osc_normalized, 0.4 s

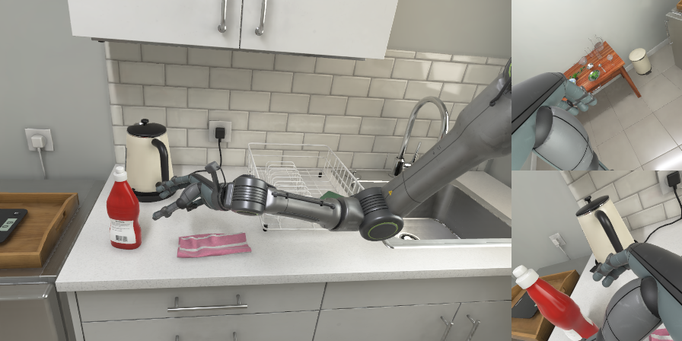R 757 -505 134, 88 -1 -47, 0 -100 1, 91, tips 17 1 148, 28 109 149, 8 110 149, -12 48 79, -25 47 71. L 447 408 617, 0 0 -100, -100 0 0, 114, tips 18 13 147, 25 -124 148, 5 -124 149, -15 -125 145, -33 -123 122. Camera 668 255 603, -16 -88 -44, -99 14 9

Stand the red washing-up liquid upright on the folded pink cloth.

[0.094, -0.007, -0.028, 0.000, 0.000, 0.000, -0.58, 0.000, 0.000, 0.000, 0.000, 0.000, 0.000, 0.000, 0.000, 0.000, 0.000, 0.000, 0.000, 0.000, 0.000, 0.000, 0.000, 0.000, 0.000, 0.000, 0.000, 0.000, -1.00, 0.000, 0.000, 0.000, 0.000, 0.000, 0.000, 0.000, 0.000, 0.000, 0.000, 0.000, 0.000, 0.000, 0.000, 0.000]
